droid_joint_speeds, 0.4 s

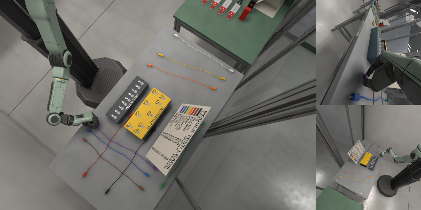R joints 80 21 61 52 -92 -147, 342 -464 28, 49 -30 -82, 60 80 7, 1, tips 18 43 148, 21 71 150, 8 54 76, -14 51 67. Torso joints 803. Base. Camera 772 -481 1289, -6 21 -98, 95 30 0

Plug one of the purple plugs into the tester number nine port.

[0.00, 0.02, -0.07, 0.00, 0.04, -0.05, 1.00, 0.000, -0.007, 0.002, 0.000, 0.008, 0.002, 0.000, 0.000, 0.000, 0.000, 0.000, 0.000, 0.000, 0.000, 0.000, 0.000]
